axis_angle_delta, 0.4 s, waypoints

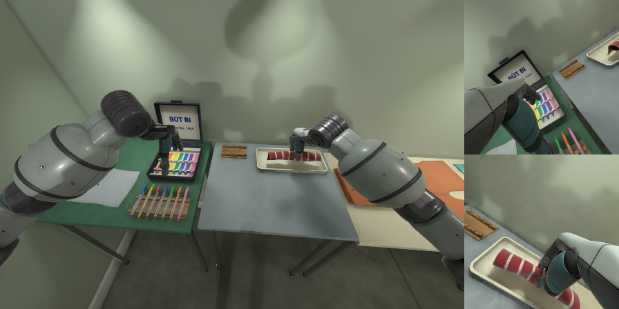R 768 -233 97, 4 0 -100, 100 1 4, 6, tips 21 44 153, 29 69 155, 6 71 154. L 617 256 183, -14 0 -99, -99 0 14, 119, tips 22 14 152, 30 -129 154, 6 -130 155. Base. Camera 198 6 641, 70 5 -71, 7 -100 0

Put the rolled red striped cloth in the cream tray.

right position: 0.0 0.0 -0.6; gripper: 0.0; thumb: 0.2 1.4 -0.5; index: 0.0 -1.1 -0.4; middle: 0.0 -0.4 -0.2
left thumb: 0.0 0.0 0.0; index: 0.0 0.0 0.0; middle: 0.0 -0.1 0.0
base: 0.0 0.0 0.0
